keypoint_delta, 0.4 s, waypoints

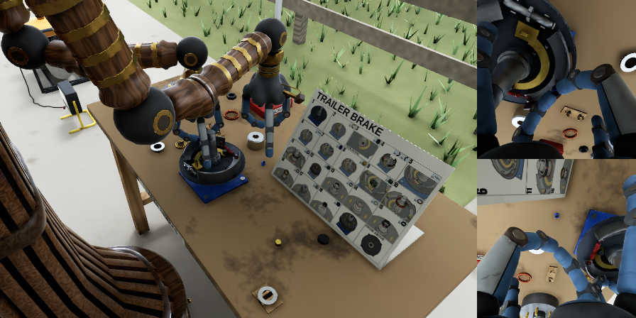R 82 643 874, 0 100 0, -100 0 -5, 0, tips 0 -10 167, 124 0 173, 0 8 164, -124 0 173. L -118 690 870, 0 100 0, -96 0 -27, 8, tips 0 14 162, 116 0 177, 1 -14 162, -116 0 177. Base. Camera 797, 0 66 75, 100 0 0

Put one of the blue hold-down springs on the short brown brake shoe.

R500500500504500500495500500t500500500i492500504m500499501r508500504 L499504500509500503493500498t500496498i500500500m500505497r500500500 B500500500
